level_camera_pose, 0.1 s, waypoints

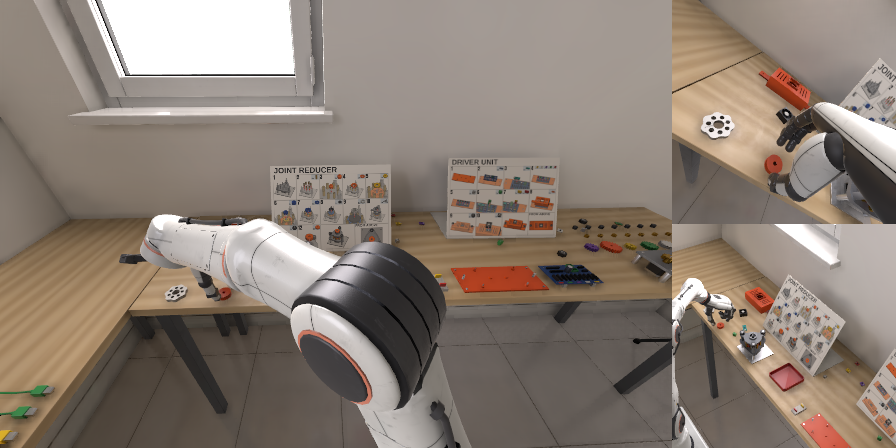R -325 539 499, -1 100 0, -4 0 100, 52, tips 21 30 177, 34 103 178, 9 103 178, -14 57 93, -30 55 84. Base. Camera 586, 0 56 83, 100 0 0
R419635375499600500496500600052t500500500i500500500m500500500r500500500l500500500 B500500500

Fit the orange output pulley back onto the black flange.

R419641374499600500496499600052t499501500i499501500
